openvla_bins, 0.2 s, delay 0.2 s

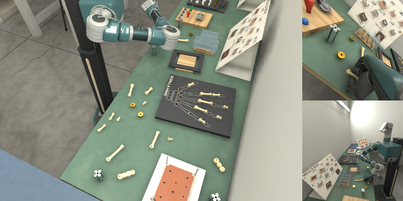R 91 -416 1404, 0 60 80, 95 25 -19, 9, tips 17 30 107, 18 65 108, 7 43 74, -10 40 66, -22 40 60. Base. Camera 877, -1 -60 -80

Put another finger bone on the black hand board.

128 128 128 128 128 128 25 128 128 128 128 128 128 128 128 128 128 128 128 128 128 128 128 128 128
